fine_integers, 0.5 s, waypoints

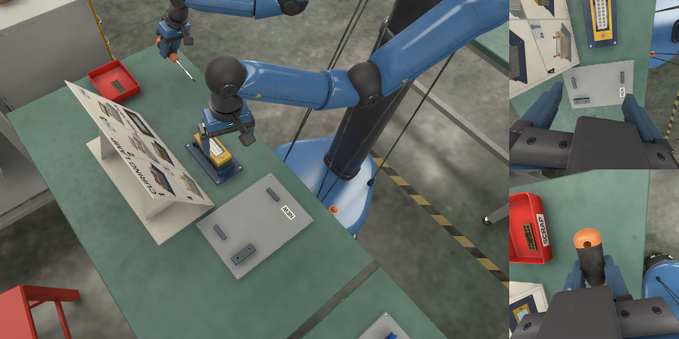R 417 -532 911, 25 -18 -95, -97 -8 -24, 31. L 559 -29 1091, 0 0 -100, -94 34 0, 92. Base. Camera 844 347 1824, -35 -34 -88, -76 65 5
41679,-53232,91122,-22214,21009,-4796,3134,55931,-2910,109116,-17968,25730,33,9188,0,0,0

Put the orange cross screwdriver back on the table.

39999,-55758,88432,-20634,24008,-1902,2588,55924,-2901,109121,-17969,25731,36,9188,9,-15,-2
